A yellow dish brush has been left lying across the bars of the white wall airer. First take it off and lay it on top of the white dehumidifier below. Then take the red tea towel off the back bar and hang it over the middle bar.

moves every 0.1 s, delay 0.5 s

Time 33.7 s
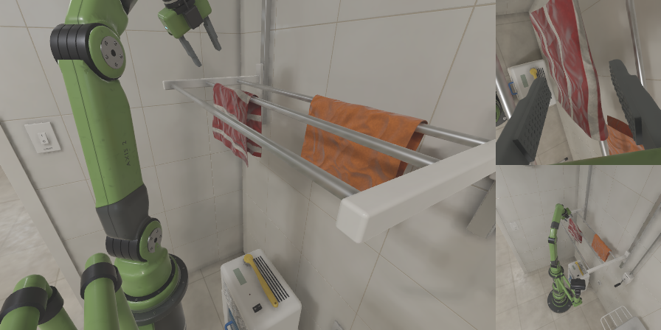C528 R476509418531580551574445539059

hold
hold
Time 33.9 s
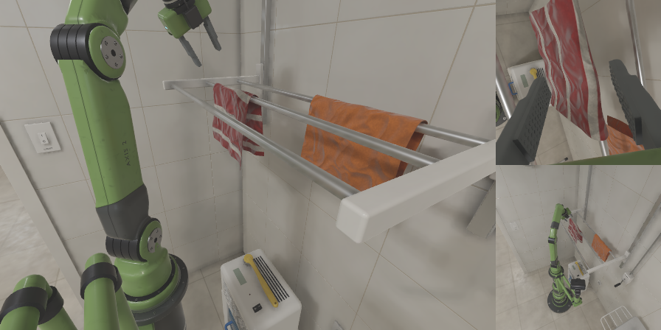C528 R476509418531580551574445539059

hold
hold
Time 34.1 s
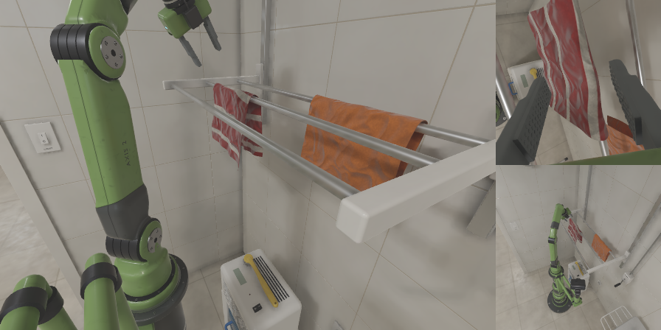C528 R476509418531580551574445539059

hold
hold
